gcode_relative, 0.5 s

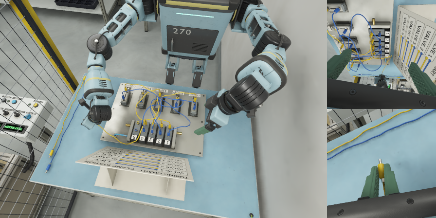R 572 -474 72, -14 -64 -76, -97 22 -1, 11. L 619 74 343, -9 -37 -93, 97 -25 1, 110. Base. Camera 943 -26 911, -51 -7 -86, -15 99 1

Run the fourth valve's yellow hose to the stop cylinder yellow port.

T1 G91 G1 X-16.7 Y48.0 Z100.3 A12.4 B-2.7 C0.2 S0.2
